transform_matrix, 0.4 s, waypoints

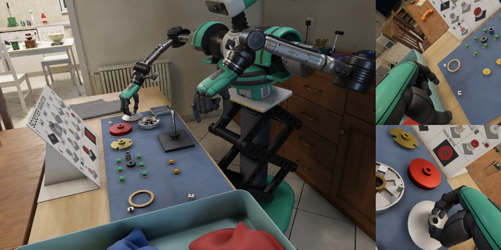R 470 -338 48, 4 2 -100, 96 26 4, 19, tips 15 29 124, 24 64 125, 7 64 124, -10 40 59, -21 39 54. L 490 344 258, 0 0 -100, -94 35 0, 38, tips 15 -10 124, 15 -82 125, 6 -43 74, -10 -40 66, -21 -39 60. Base. Camera 913 922 572, -47 -78 -43, -84 54 -6
right matrix: -0.263 0.964 0.038 0.470 0.965 0.263 0.017 -0.338 0.006 0.041 -0.999 0.048; gripper: 0.019; thumb: 0.015 0.029 0.124; index: 0.024 0.064 0.125; middle: 0.007 0.064 0.124; ring: -0.010 0.040 0.059; little: -0.021 0.039 0.054
left matrix: -0.348 -0.937 -0.001 0.490 -0.937 0.348 -0.001 0.344 0.001 0.001 -1.000 0.258; gripper: 0.038; thumb: 0.015 -0.010 0.124; index: 0.015 -0.082 0.125; middle: 0.006 -0.043 0.074; ring: -0.010 -0.040 0.066; little: -0.021 -0.039 0.060
base: 0.000 0.000 0.000

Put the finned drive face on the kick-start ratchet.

right matrix: -0.263 0.964 0.039 0.464 0.965 0.263 0.016 -0.293 0.005 0.042 -0.999 0.093; gripper: 0.004; thumb: 0.016 0.040 0.121; index: 0.023 0.057 0.123; middle: 0.007 0.060 0.123; ring: -0.010 0.042 0.056; little: -0.021 0.040 0.052
left matrix: -0.348 -0.937 -0.001 0.490 -0.937 0.348 -0.001 0.344 0.001 0.000 -1.000 0.259; middle: 0.006 -0.044 0.073; ring: -0.010 -0.040 0.065
